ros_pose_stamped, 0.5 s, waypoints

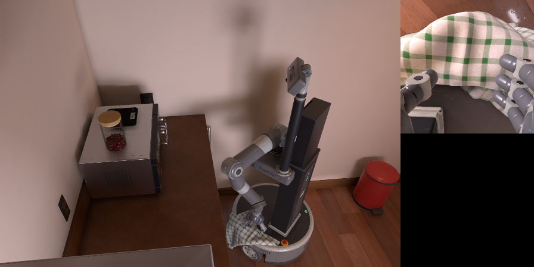R 23 236 325, 0 0 -100, 100 0 0, 84, tips 0 -55 176, 30 53 178, 0 53 178, -30 53 178. Camera -479 1373 2166, 50 -58 -64, -77 -64 -1
pose: {position: {x: 0.0231, y: 0.2363, z: 0.3251}, orientation: {x: 0.706, y: 0.709, z: 0.000, w: 0.003}}
gripper: {position: 0.0844}
thumb: {thumb_x: 0.0000, thumb_y: -0.0551, thumb_z: 0.1760}
index: {index_x: 0.0303, index_y: 0.0529, index_z: 0.1780}
middle: {middle_x: 0.0000, middle_y: 0.0526, middle_z: 0.1781}
ring: {ring_x: -0.0303, ring_y: 0.0527, ring_z: 0.1779}

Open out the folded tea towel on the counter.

pose: {position: {x: 0.0124, y: 0.2316, z: 0.3137}, orientation: {x: 0.706, y: 0.709, z: 0.002, w: -0.003}}
gripper: {position: 0.0806}
thumb: {thumb_x: 0.0000, thumb_y: -0.0520, thumb_z: 0.1760}
index: {index_x: 0.0303, index_y: 0.0501, index_z: 0.1781}
middle: {middle_x: 0.0000, middle_y: 0.0499, middle_z: 0.1781}
ring: {ring_x: -0.0303, ring_y: 0.0505, ring_z: 0.1779}
